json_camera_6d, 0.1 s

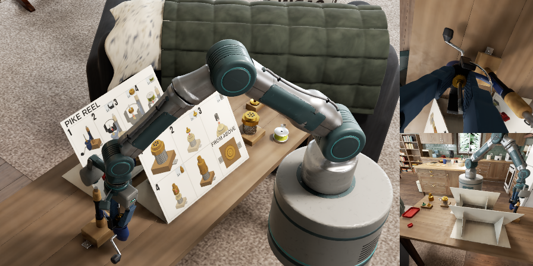R -242 239 1643, -12 70 70, -78 -50 37, 22. Base. Camera 1410, 3 -75 -66
{"arm": {"position": [-0.242, 0.239, 1.643], "rotation": [-0.613, 0.503, -0.609, -0.780, -0.505, 0.369], "gripper": 0.022}, "base": [0.000, 0.000, 0.000]}

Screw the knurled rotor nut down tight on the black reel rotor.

{"arm": {"position": [-0.240, 0.237, 1.645], "rotation": [-0.735, 0.427, -0.527, -0.669, -0.581, 0.463], "gripper": 0.009}, "base": [0.000, 0.000, 0.000]}
